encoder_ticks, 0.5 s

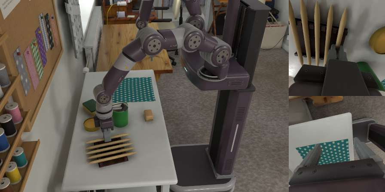R joints 14 17 29 119 -1 15 -103, 341 -257 111, -1 0 -100, -100 1 1, 94. L joints 17 59 16 66 -1 39 -3, 538 335 31, 0 1 -100, 23 -97 -1, 10. Torso joints 728. Base. Camera 434 1219 833, -6 -83 -56, -100 7 -1
2204,2244,2377,3401,2041,2222,879,94,2239,2715,2228,2803,2036,2490,2016,10,728,0,0,2048

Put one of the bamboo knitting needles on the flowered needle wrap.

2204,2244,2377,3401,2041,2222,879,94,2197,2532,2242,2938,2040,2521,1897,1,728,0,0,2048
